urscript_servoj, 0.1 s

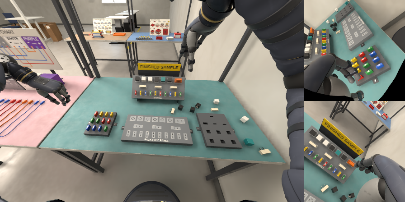R joints 105 33 -59 106 -104 112 -115, 494 -123 399, 0 0 -100, 100 0 0, 96, tips 15 -12 123, 21 106 124, 4 106 125, -13 107 122, -28 104 102. L joints 63 67 -40 71 110 -107 -80, 483 454 191, 0 0 -100, 0 100 0, 22, tips 15 -28 124, 24 -65 126, 6 -66 125, -10 -40 66, -22 -39 60. Torso joints 689. Base. Head 0 45. Camera 132 0 553, 71 0 -71, 0 -100 0
servoj([1.8264, 0.5812, -1.0312, 1.8469, -1.8155, 1.9516, -2.0121]) # right
rq_move(0) # right
set_thumb([0.015, -0.012, 0.123]) # right
set_index([0.021, 0.106, 0.124]) # right
set_middle([0.004, 0.106, 0.125]) # right
set_ring([-0.013, 0.107, 0.122]) # right
set_little([-0.028, 0.104, 0.102]) # right
servoj([1.1044, 1.1637, -0.7046, 1.2426, 1.9244, -1.8720, -1.4007]) # left
rq_move(196) # left
set_thumb([0.015, -0.028, 0.124]) # left
set_index([0.024, -0.065, 0.126]) # left
set_middle([0.006, -0.066, 0.125]) # left
set_ring([-0.010, -0.040, 0.066]) # left
set_little([-0.022, -0.039, 0.060]) # left
set_torso([0.689])
set_base([0.000, 0.000, 0.0000])
set_head([0.0015, 0.7856])

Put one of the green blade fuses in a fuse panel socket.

servoj([1.0116, 1.1819, -0.7011, 1.3258, 1.9444, -1.7796, -1.3887]) # left
set_index([0.023, -0.066, 0.126]) # left
set_middle([0.007, -0.066, 0.125]) # left
set_little([-0.021, -0.039, 0.060]) # left
set_base([0.000, 0.000, -0.0001])
